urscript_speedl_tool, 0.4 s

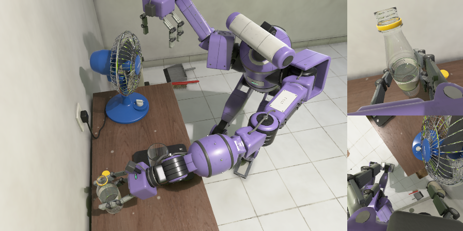R -53 502 865, 0 100 0, -84 0 54, 128. L -221 754 337, -90 40 -16, -19 -4 98, 58. Camera 1662, 0 74 67, 100 0 0

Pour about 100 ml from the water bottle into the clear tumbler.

speedl(in_tool([0.000, 0.000, 0.000, 0.00, 0.00, 0.00]), a=5) # right
rq_move(0) # right
speedl(in_tool([0.056, 0.158, -0.123, -0.37, -0.08, -0.51]), a=5) # left
rq_move(177) # left
